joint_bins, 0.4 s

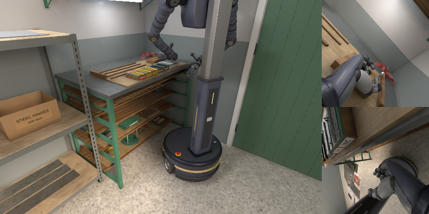R joints 9 29 -48 66 97 -67 16, 263 -88 828, -74 66 -11, 47 39 -79, 45, tips 15 17 124, 21 77 125, 4 77 125, -12 78 122, -27 80 109. L joints 43 9 -105 62 -36 -87 -148, 591 53 961, 93 -36 -10, -37 -93 0, 14, tips 17 -27 106, 17 -67 107, 7 -44 74, -10 -40 66, -21 -39 60. Torso joints 905. Base. Camera -1069 830 1314, 80 -38 -46, -42 -91 1

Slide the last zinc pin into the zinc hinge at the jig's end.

128 128 128 128 128 128 128 120 128 128 128 128 128 128 128 128 128 128 128 128 128 128 128 130 119 130 109 130 139 130 38 128 128 128 128 128 128 128 128 128 128 128 128 128 128 128 128 128 128 128
